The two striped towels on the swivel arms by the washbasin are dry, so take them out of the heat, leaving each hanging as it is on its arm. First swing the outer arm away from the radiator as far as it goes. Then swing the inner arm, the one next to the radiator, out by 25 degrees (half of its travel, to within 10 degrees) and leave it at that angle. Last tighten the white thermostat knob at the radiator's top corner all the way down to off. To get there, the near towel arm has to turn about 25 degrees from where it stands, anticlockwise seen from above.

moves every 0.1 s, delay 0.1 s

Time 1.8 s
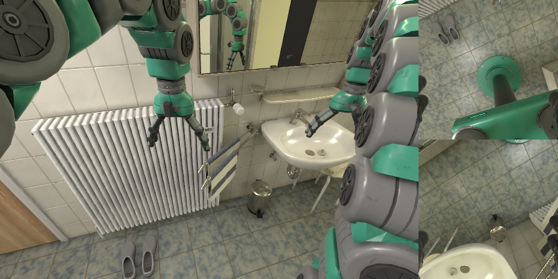C537 R604589377500600500402500519126t500425646i512574647m488574647e575511322 L481576348500600500598500481126t500575645i512426647m488426647e459504289

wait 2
Re505499497
hold
Re508500496
hold
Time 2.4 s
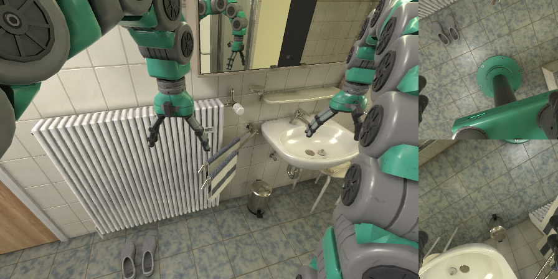C537 R604589377500600500402500519126t500425646i512574647m488574647e576510321 L481576348500600500598500481126t500575645i512426647m488426647e459504290

Re508501496
R499500500t500502500i500498500m500498500
R492504502500501500500t500508500i500492500m500492500e502501498
R485508503500502500500t500512500i500488500m500488500
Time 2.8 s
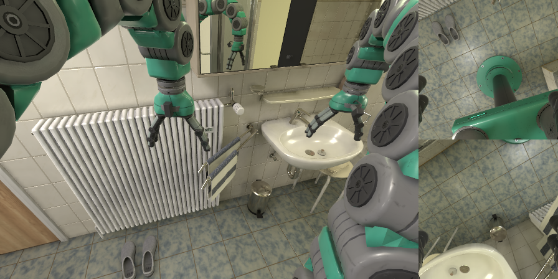C537 R603589377500600500402500519126t500426646i512573647m488573647e579511319 L481576348500600500598500481126t500575645i512426647m488426647e459504290

R474514505500502500500t500511500i500489500m500489500
R467518506500503500500t500508499i500490499m500490499
R460520509500505500500t500506500i500489500m500489500
R457522510500505500500t500505500i500489500m500489500
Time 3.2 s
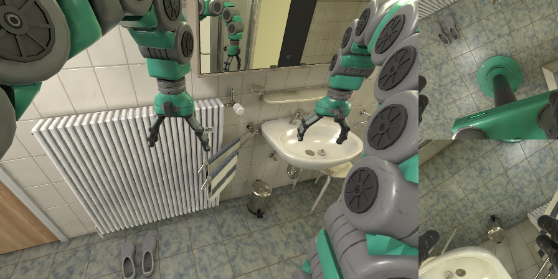C537 R593595379500600500403500523104t500439646i512559647m488559647e574511320 L481576348500600500598500481126t500575645i512426647m488426647e459504290

R454524509500505501500t500506500i500488500m500488500
R454524510501505501500t500507500i500489500m500489500
R455524509500505501500t500508500i500489500m500489500
R455524509500505500500t500509500i500488500m500488500
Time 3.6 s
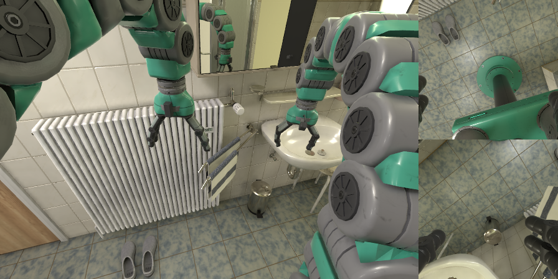C537 R574605383500600500405500530083t500446646i512546647m488546647e562514325 L482576348500600500598500481126t500575645i512426647m488426647e459504290

R455523510501505500500t500509500i500488500m500488500
R454523509501505501500t500509500i500490500m500490500
R455524509500505501500t500509500i500495500m500495500
R455524509500504501500t500510500i500496500m500496500
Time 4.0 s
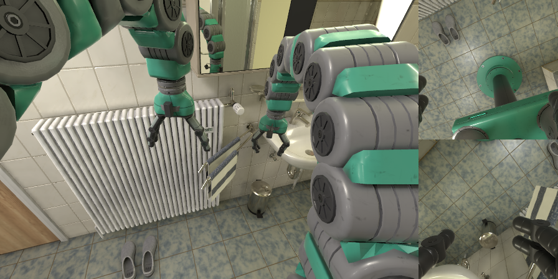C537 R554616387501600500407501538060t500456646i512533647m488533647e548519330 L481576348500600500598500481126t500575645i512426647m488426647e459504289

R455524509500504501500t500511500
R455525509501505501500t500502499i500496499m500496499
R456526509501505500500t500501500i500499500m500499500
R457527509501505500500t500501500
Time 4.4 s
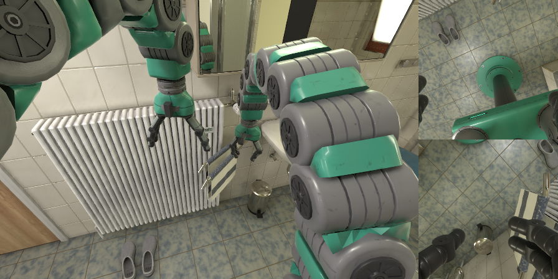C537 R534626391500600499410501544045t500467646i512529647m488529647e535525336 L481576348500600500598500481126t500575645i512426647m488426647e459504289

R458528509501505501500t500507499i500497499m500497499
R458530509500505501500t500502500i500501500m500501500
R460533508500505501500t500502500i500501500m500501500
R462536508501505501500
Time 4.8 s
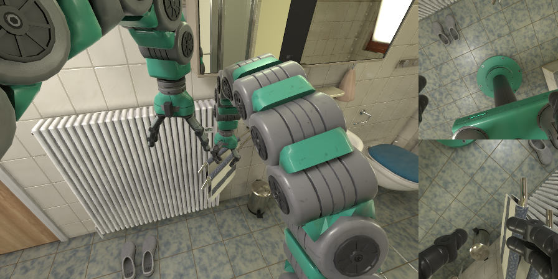C537 R516639395501600499414501551040t500470645i512527646m488527646e521534343 L481576348500600500598500481126t500575645i512426647m488426647e459504289

R466538508501505501500
R470541506501505501500
R477545505501504501500
R485547504501504501500
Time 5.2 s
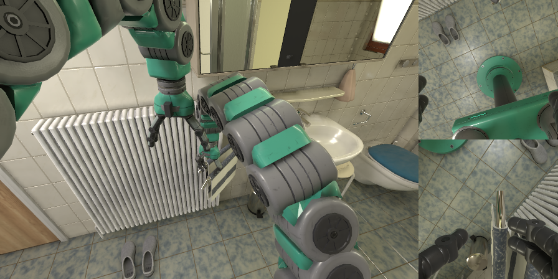C537 R500656398500600499418501557042t500470645i512529647m488529647e509546350 L481576348500600500598500481126t500575645i512426647m488426647e459504289

R493544501e495526517
R498537501t500502500i500498500m500498500e500521515
R501527499501500500500t500505500i500495500m500495500e501515511
R502517500t500502500i500499500m500499500e502510507
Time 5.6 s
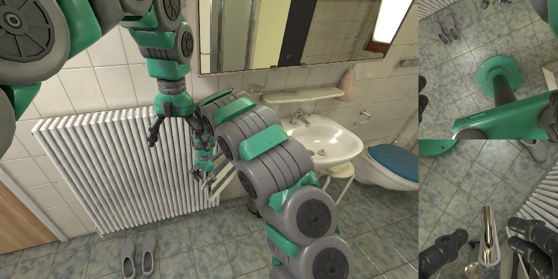C537 R496674399500600499420500560042t500470645i512529647m488529647e506558358 L481576348500600500598500481126t500575645i512426647m488426647e459504289

R500508500t500505499i500496499m500496499
Rt500501500i500499500m500499500
Rt500505499i500496499m500496499
Rt500500501i500500501m500500501
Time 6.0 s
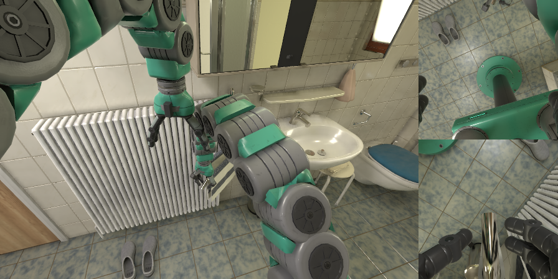C537 R496679399500600500420500560033t500475645i512525646m488525646e506561359 L481576348500600500598500481126t500575645i512426647m488426647e459504289

R500500501t500502500i500499500m500499500
R501501502t500502501i500497501m500497501
R501502502t500503499i500498499m500498499
Rt500501500i500499500m500499500
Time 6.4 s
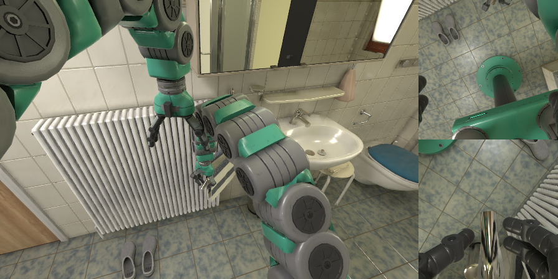C537 R496679399500600500420500560029t500477645i512523647m488523647e506561360 L481576348500600500598500481126t500575645i512426647m488426647e459504289

R500500501t500505500i500495500m500495500
Ri500496501m500496501
Ri500496500m500496500
Rt500505500i500495500m500495500
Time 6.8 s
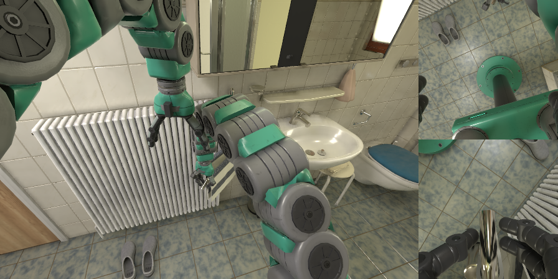C537 R496679400500600500420500560020t500482645i512519647m488519647e506561360 L481576348500600500598500481126t500575645i512426647m488426647e459504290

Rt500505500i500495500m500495500
Rt500505500i500495500m500495500
Rt500499500i500498500m500495500
Ri500500499m500495500
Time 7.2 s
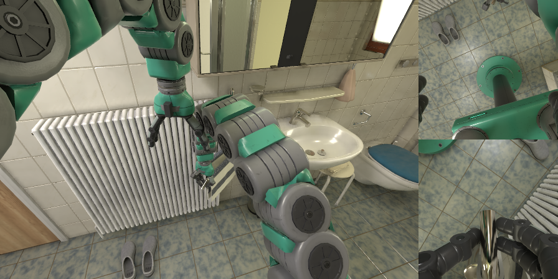C537 R496679400500600500420500560013t500485646i512516647m488514647e506561360 L481576348500600500598500481126t500575645i512426647m488426647e459504290

R501500500m500495500
R506500495500499500500m500495500
R513500490500497500500t500502499i500499499m500498499
R522500485500494500500t500506498i500495499m500496498
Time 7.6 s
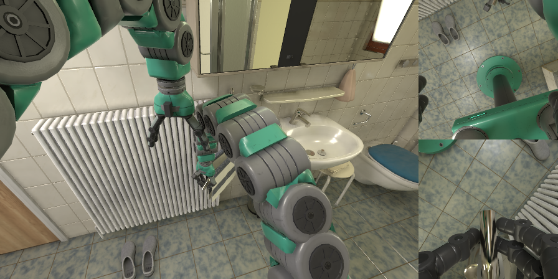C537 R498679398500600500420500559013t500483646i512516646m488510647e507561360 L481576348500600500598500481126t500575645i512426647m488426647e459504289

R530501480500492500500t500507498i500495499
R537500476499491500500t500507498i500494499m500494498
R542500476499490499500t500506498i500494498m500494498
R545500476499490499500t500507497i500492497m500493497
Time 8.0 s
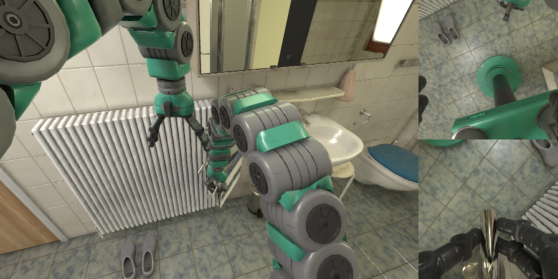C537 R512679390499600500413499549010t500486645i512516647m488510647e517557356 L482576348500600500598500481126t500575645i512426647m488426647e459504290

R547500477499489499500t500508497
R547500480500489499500t500507497m500494497
R548499481500489499500t500508497m500494497
R549499483499490499500t500505498i500494498m500496498
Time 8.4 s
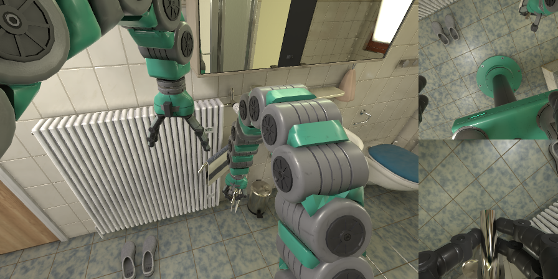C537 R532680380499600501406499534009t500486645i512515646m488509647e534553353 L481576348500600500598500481126t500575645i512426647m488426647e459504290

R549500486499490499500t500507498i500493498m500494498
R550500487499489499500t500508497i500492497m500493497
R551499489499489499500t500507498i500493498m500494498
R551499491500489499500t500507497i500492497m500494497
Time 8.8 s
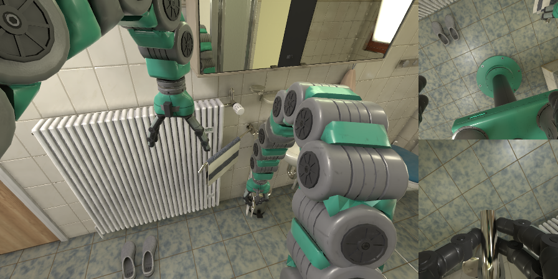C537 R554680374499600500402499519009t500486645i512515646m488509647e554552350 L481576348500600500598500481126t500575645i512426647m488426647e459504290

R551500493500490499500t500509496i500491497m500493497
R552500496499490499500
R552499498499489499500
R552499500500489499500
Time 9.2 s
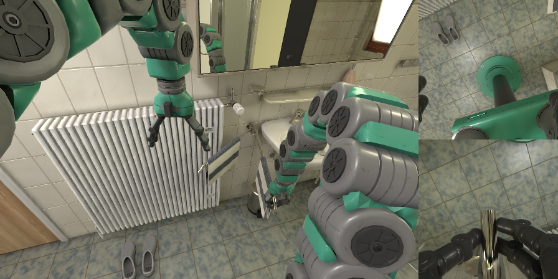C537 R576680372499600499400499503009t500487645i512515646m488509647e574552346 L481576348500600500598500481126t500575645i512426647m488426647e459504289

R552500501501489499500e540504492
R552500503500489499500
R551499506500490499500
R544499506500492499500
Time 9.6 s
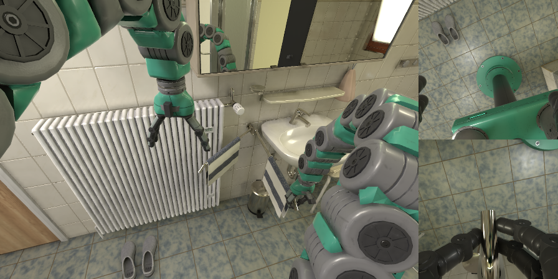C537 R598680373499600500401499486009t500487645i512515646m488509647e594554342 L481576348500600500598500481126t500575645i512426647m488426647e459504289

R535499506500493499500
R525499504500495498500
R516500503501497498500
R508500501
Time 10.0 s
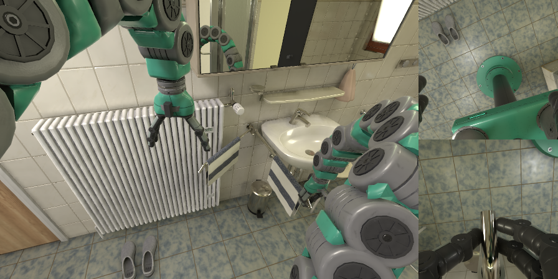C537 R611680375499600500403499477009t500487645i512516646m488510647e606557340 L481576348500600500598500481126t500575645i512426647m488426647e459504289

R505499500500499499500t500505498m500491496
Ri500486496m500489496 L500500500
Rm500488495
Rt500503499i500488497m500491497
Rt500501500i500495499m500496499
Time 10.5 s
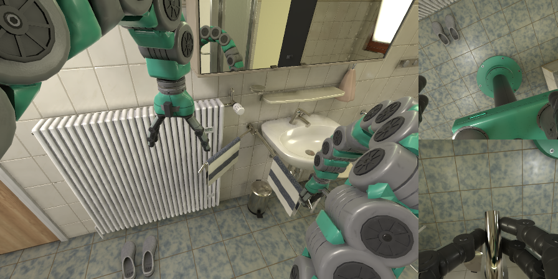C537 R612680375500600500403499476009t500490644i512519647m488512648e606557340 L481576348500600500598500481126t500575645i512426647m488426647e459504289

Rt500499500i500501500m500501500
hold
Rt500497500i500500499m500500499
R501500501t500497500i500500499m500500499 L500500500
Rt500494500i500502499m500503498
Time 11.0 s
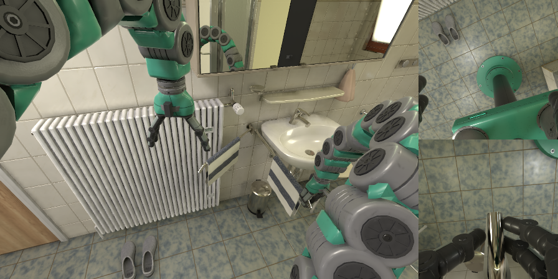C537 R612679375500600500403500476015t500488644i512523648m488517649e606557340 L481576348500600500598500481126t500575645i512426647m488426647e459504289

Rt500493501i500502499m500506498
Rt500494501m500505498
Rt500496501
R500499501t500494501i500502500m500503500
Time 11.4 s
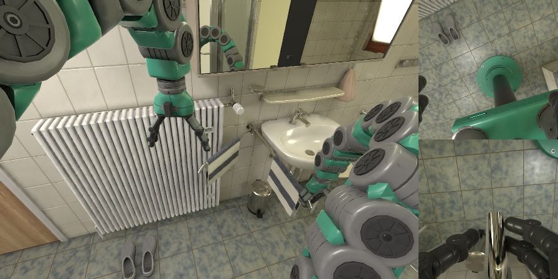C537 R613679375500600500403500476025t500482645i512525647m488521647e606557340 L481576348500600500598500481126t500575645i512426647m488426647e459504289

R500492501t500492501i500504500m500504500
R499484500i500502500
R497474501500502500500i500499500
R493467503500505500500
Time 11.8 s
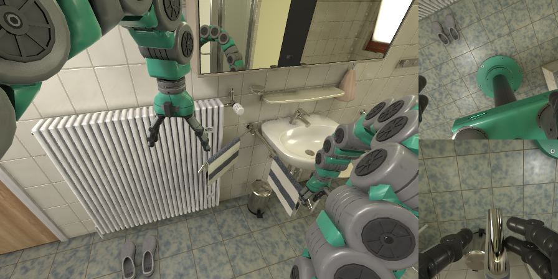C537 R612675375500600500403500476036t500474646i512528647m488525646e605553338 L482576348500600500598500481126t500575645i512426647m488426647e459504290

R481467509500507500500
R467473515500509500500
R459481518499510501500
R455487519499510501500
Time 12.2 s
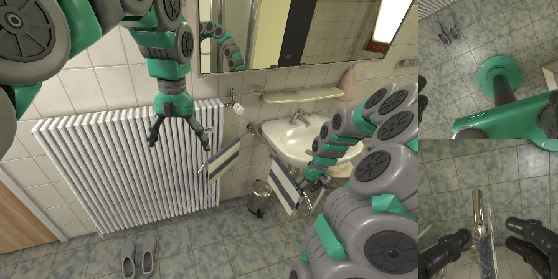C537 R602662380501600500401501488036t500473646i512526647m488526646e593544339 L482576348500600500598500481126t500575645i512426647m488426647e459504289

R454492520500510500500
R453495520501510500500
R453497520500510501500
R453499520500510501500
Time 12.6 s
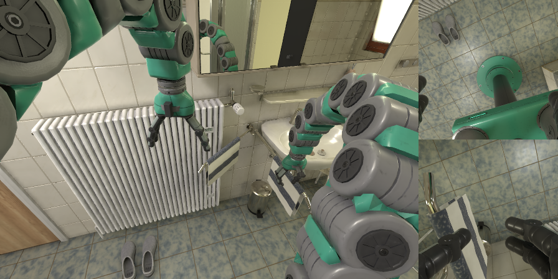C537 R584659387501600500400501501036t500473646i512526647m488526646e580542344 L482576348500600500598500481126t500575645i512426647m488426647e459504289

R452500520500511501500
R452500520500510500500
R453501520501510500500
R453501520501510501500
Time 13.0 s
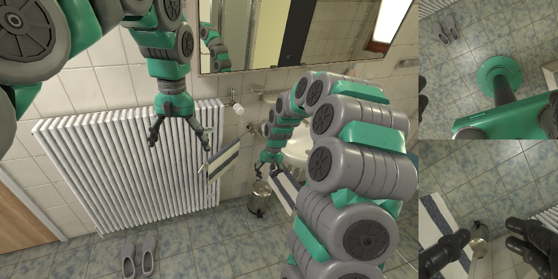C537 R563658396501600499401501517036t500473646i512526647m488526646e563543352 L482576348500600500598500481126t500575645i512426647m488426647e459504289

R453500520500510501500
R453500519500510501500
R453500520501510500500
R453500521501511500500
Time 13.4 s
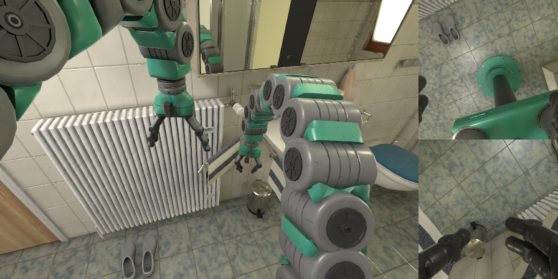C537 R543658405500600499405500532036t500473646i512526647m488526646e547545359 L482576348500600500598500481126t500575645i512426647m488426647e459504289

R453502519500510501500
R453501520501510501500
R453502520501510500500
R453506520501510500500
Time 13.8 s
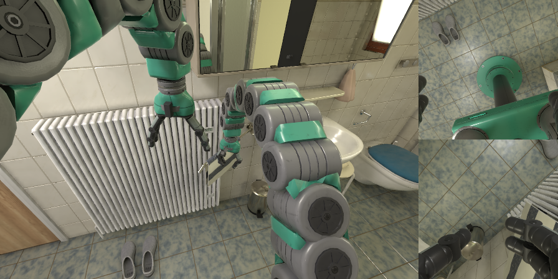C537 R522658414500600499411500546036t500473646i512526647m488526646e531549365 L482576348500600500598500481126t500575645i512426647m488426647e459504289

R454508519501510501500
R454511519501510501500
R459521518501511501500
R466529515501510501500
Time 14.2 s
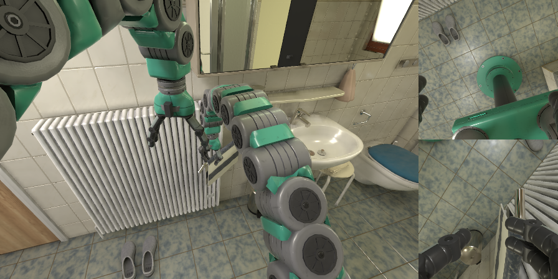C537 R502662422500600499419501559036t500473646i512526647m488526646e516558371 L482576348500600500598500481126t500575645i512426647m488426647e459504289

R480534508501506500500
R494532503t500503500i500498500m500498500
R501525501t500502500i500499500m500499500
R501518501t500506498i500496499m500497499
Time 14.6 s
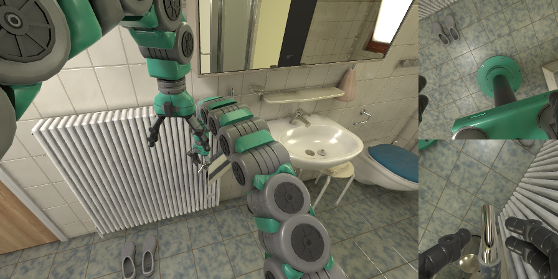C537 R492675426501600499425501567036t500473646i512526647m488526646e509570377 L482576348500600500598500481126t500575645i512426647m488426647e459504289

R501509500500500501500t500503500i500496500m500497500
Rt500504499i500498500m500498500
Rt500500501m500500501
R500500500t500501500i500499500m500499500
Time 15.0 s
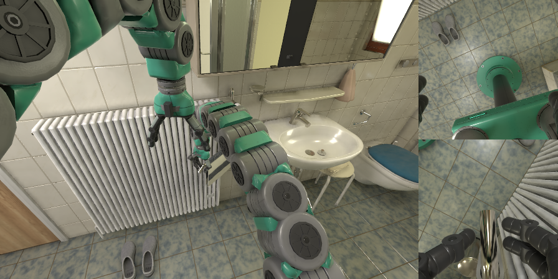C537 R492679426500600500425500567028t500478645i512522646m488523646e509573378 L482576348500600500598500481126t500575645i512426647m488426647e459504290

Rm500499500
Rt500505500i500495500m500495500
hold
Rt500504500i500495500m500495500
Rt500504500i500495500m500495500
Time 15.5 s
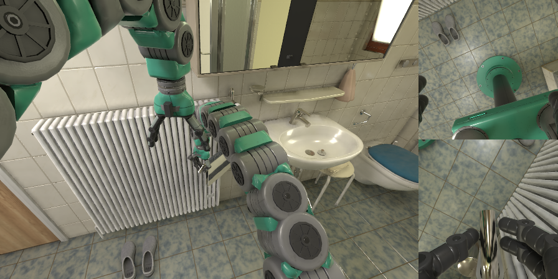C537 R492679426500600500425500567020t500482645i512518646m488519647e509573378 L482576348500600500598500481126t500575645i512426647m488426647e459504289

Rt500504500i500495500m500495500
Rt500504500i500495500m500495500
Rt500499500i500501500m500495500
R501500499i500501500m500495500
